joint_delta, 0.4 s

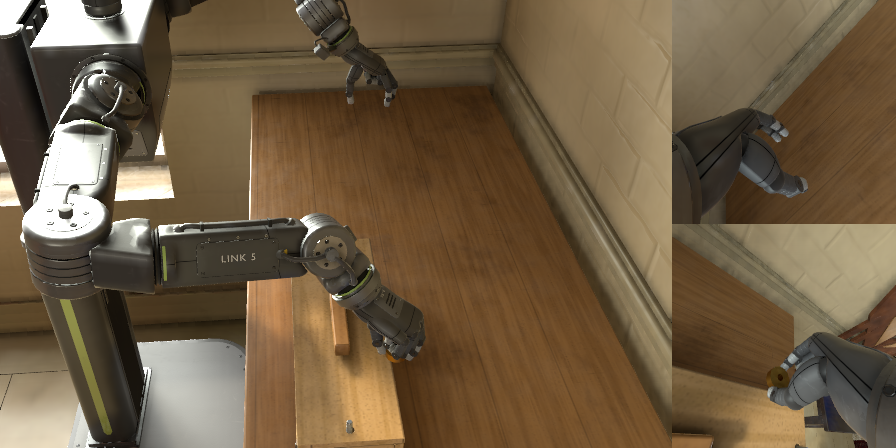R joints 52 92 -59 102 67 -52 40, 478 -519 154, 0 0 -100, 94 -35 0, 14, tips 13 21 104, 13 57 105, 6 38 53, -8 36 47, -19 36 42. L joints 100 45 -100 120 59 -71 75, 510 112 193, 0 0 -100, -99 12 0, 60, tips 12 -3 104, 20 -75 106, 6 -76 105, -8 -34 55, -18 -33 50. Torso joints 742. Base. Camera 349 -1167 893, 6 78 -62, 100 -7 0

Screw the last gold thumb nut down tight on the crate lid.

R477574471467563572456486t501511497i502490498m500500501r500500500l500500500 L500500500500500500500501i500500500m500500500r500500500l500500500 B500500500
